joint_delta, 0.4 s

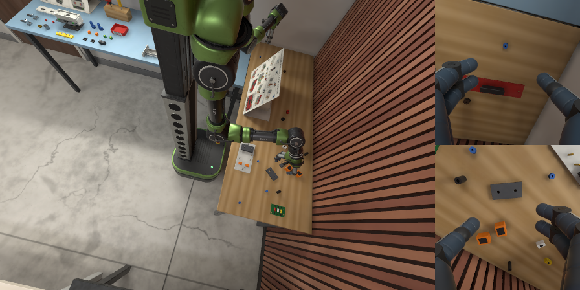R joints -2 1 107 -29 -80 -135, 516 -257 171, 0 0 -100, -71 71 0, 68, tips 0 -43 145, 12 42 147, -12 42 147. L joints 61 20 83 -24 -70 -143, 322 736 174, 0 0 -100, -11 99 0, 72, tips 0 45 145, 12 -44 147, -12 -44 147. Torso joints 774. Base. Camera 133 -630 1069, 1 41 -91, 97 21 11

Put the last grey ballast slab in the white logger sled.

R500498494499507504501t500500500i500500500m500500500 L500499493499507504499t500500500i500500500 T457 B500500500
